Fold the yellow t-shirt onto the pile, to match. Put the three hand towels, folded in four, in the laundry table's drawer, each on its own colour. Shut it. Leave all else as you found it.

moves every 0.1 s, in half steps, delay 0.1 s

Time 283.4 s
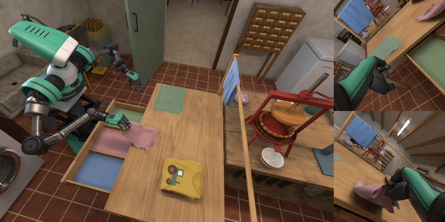C550 R450702387564576486574435484000t516536625i522550626m504550627r488547622l472549609e334697346 L444713492506600498405507530031t515476625i521431626m504430625r487430622l473428609e386682579

R494446492502500509500
R494446492502500509500e511470491
R494448492502500509500
R494450492503500507500
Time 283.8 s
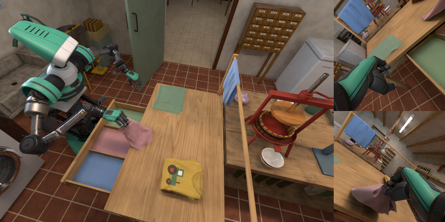C550 R449690385558580487578440483000t516536625i522550626m504550627r488547622l472549609e336692345 L444713492506600498405507530031t515476625i521431626m504430625r487430622l473428609e386682579

R493452495503500507500
R496454495502500509500
R496458495501500507500
R496464495501500507500
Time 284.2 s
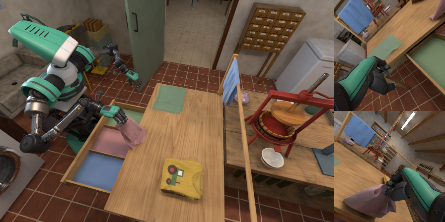C550 R448681384554584489582445482000t516536625i522550626m504550627r488547622l472549609e340688344 L444713492506600498405507530031t515476625i521431626m504430625r487430622l473428609e386682579

R496470495502500509500
R499476496502500509500
R500486497
hold
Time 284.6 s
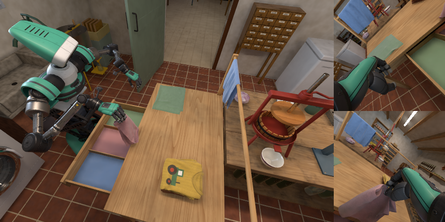C550 R447676383549587489585450482000t516536625i522550626m504550627r488547622l472549609e343686345 L444713492506600498405507530031t515476625i521431626m504430625r487430622l473428609e386682579

hold
hold
hold
hold
